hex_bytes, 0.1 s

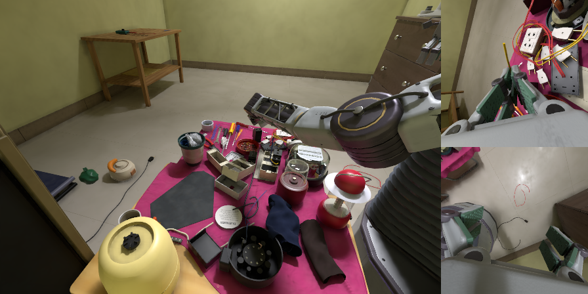R 846 186 852, 0 100 0, 88 0 48, 112. L 208 443 825, 33 64 69, 45 54 -71, 2. Camera 567, 0 58 81, 100 0 0

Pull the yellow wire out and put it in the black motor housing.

8008008008008008000028067FE7F9800800800FFF
